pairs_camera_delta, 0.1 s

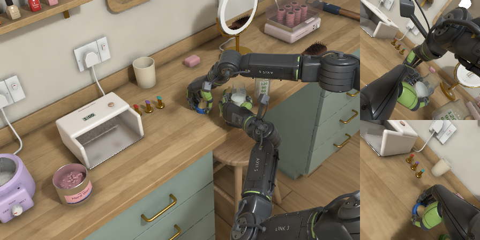R 68 -42 1277, 8 76 65, -82 -33 48, 35, tips 17 20 124, 21 67 125, 4 74 125, -13 70 122, -28 69 109. L 187 -71 1231, 25 -48 84, 97 10 -23, 43, tips 16 -16 125, 21 -74 126, 4 -74 126, -12 -73 121, -28 -67 109. Camera 820, -8 -76 -65

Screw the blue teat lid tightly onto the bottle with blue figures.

R: position x=+0 y=+0 z=+0 grip=-16 thumb thumb_x=+1 thumb_y=+34 thumb_z=-11 index index_x=-1 index_y=-18 index_z=-6 middle middle_x=+0 middle_y=-13 middle_z=-4 ring ring_x=+1 ring_y=-7 ring_z=-2 little little_x=+0 little_y=-1 little_z=+0 | L: position x=+0 y=+0 z=+0 grip=-15 thumb thumb_x=+2 thumb_y=-41 thumb_z=-13 index index_x=-1 index_y=+24 index_z=-6 middle middle_x=+0 middle_y=+13 middle_z=-4 ring ring_x=+0 ring_y=+4 ring_z=-1 little little_x=+0 little_y=+0 little_z=+0
